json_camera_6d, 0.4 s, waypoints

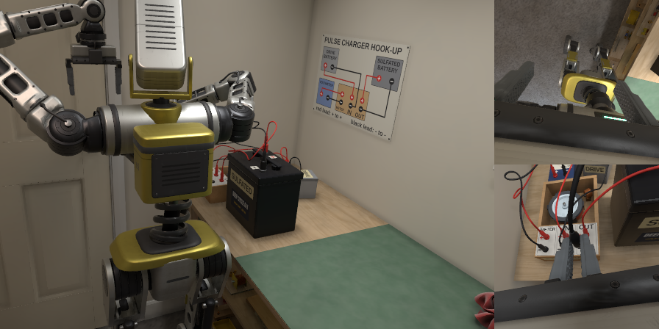R -172 -86 1588, 57 49 66, 57 34 -75, 12. L -420 -207 1128, -7 93 35, 89 -10 45, 110. Base. Camera 754, 7 -93 -35
{"right": {"position": [-0.172, -0.086, 1.588], "rotation": [0.589, -0.803, 0.092, 0.573, 0.335, -0.747], "gripper": 0.012}, "left": {"position": [-0.420, -0.207, 1.128], "rotation": [-0.453, -0.348, 0.821, 0.889, -0.100, 0.447], "gripper": 0.110}, "base": [0.000, 0.000, 0.000]}

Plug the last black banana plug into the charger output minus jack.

{"right": {"position": [-0.154, -0.002, 1.637], "rotation": [0.550, -0.825, 0.131, 0.644, 0.319, -0.695], "gripper": 0.000}, "left": {"position": [-0.420, -0.207, 1.128], "rotation": [-0.453, -0.348, 0.821, 0.889, -0.100, 0.447], "gripper": 0.110}, "base": [0.000, 0.000, 0.000]}
